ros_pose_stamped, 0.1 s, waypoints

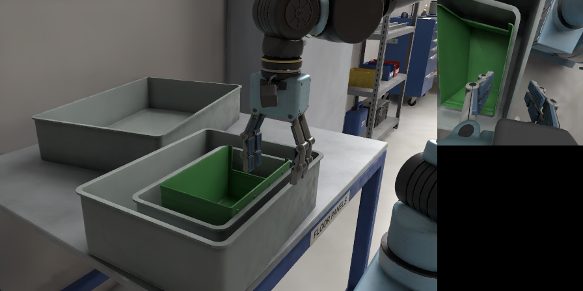R 479 353 170, 0 0 -100, -100 -6 0, 76. Camera 185 920 448, 55 -75 -36, -81 -59 0
pose: {position: {x: 0.4786, y: 0.3528, z: 0.1702}, orientation: {x: -0.728, y: 0.686, z: -0.001, w: 0.000}}
gripper: {position: 0.0756}

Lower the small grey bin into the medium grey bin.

pose: {position: {x: 0.4794, y: 0.3531, z: 0.1644}, orientation: {x: -0.728, y: 0.686, z: 0.000, w: -0.001}}
